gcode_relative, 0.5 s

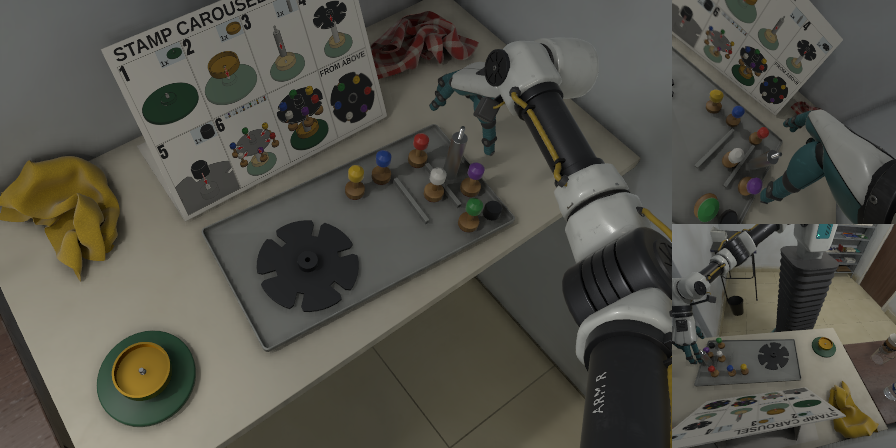R 424 -701 140, 0 0 -100, 99 -14 0, 96, tips 15 -12 123, 24 106 124, 6 106 125, -10 40 66, -22 39 59. Base. Camera 127 -98 885, 36 -38 -85, -71 -70 2

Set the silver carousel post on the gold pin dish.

G91 G1 X2.3 Y-3.6 Z-32.9 A0.0 B0.0 C0.0 S56.1
M100 (thumb) 0.4 26.8 1.0
M100 (index) -0.2 -23.0 1.2
M100 (middle) 0.1 -22.9 0.3
